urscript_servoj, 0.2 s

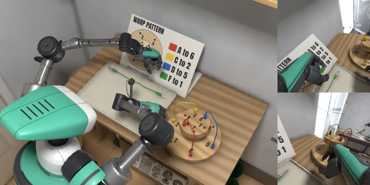R joints 136 12 -124 113 -111 98 -11, 541 -77 102, 53 -5 -85, 35 -90 27, 12, tips 15 28 124, 15 66 126, 6 44 74, -10 41 66, -21 39 60. L joints 127 35 -99 86 94 -59 41, 631 47 219, -3 -18 -98, -96 29 -2, 13, tips 15 -27 125, 15 -66 126, 6 -43 74, -10 -40 66, -21 -39 59. Torso joints 156. Base. Camera -52 -639 1356, 38 45 -80, 72 -69 -5
servoj([2.3696, 0.2081, -2.1582, 1.9663, -1.9360, 1.7160, -0.1838]) # right
rq_move(223) # right
set_thumb([0.015, 0.028, 0.124]) # right
set_index([0.015, 0.066, 0.126]) # right
set_middle([0.006, 0.044, 0.074]) # right
set_ring([-0.010, 0.041, 0.066]) # right
set_little([-0.021, 0.039, 0.060]) # right
servoj([2.2240, 0.6053, -1.7263, 1.5057, 1.6376, -1.0310, 0.7139]) # left
rq_move(222) # left
set_thumb([0.015, -0.027, 0.125]) # left
set_index([0.015, -0.066, 0.126]) # left
set_middle([0.006, -0.043, 0.074]) # left
set_ring([-0.010, -0.040, 0.066]) # left
set_little([-0.021, -0.039, 0.059]) # left
set_torso([0.156])
set_base([0.000, 0.000, 0.0000])

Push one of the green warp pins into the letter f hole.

servoj([2.3786, 0.1734, -2.1592, 1.9184, -1.9322, 1.6826, -0.3667]) # right
set_thumb([0.015, 0.027, 0.124]) # right
servoj([2.2434, 0.6783, -1.7492, 1.5598, 1.5869, -1.0816, 0.7502]) # left
rq_move(221) # left
set_base([0.000, 0.000, 0.0001])
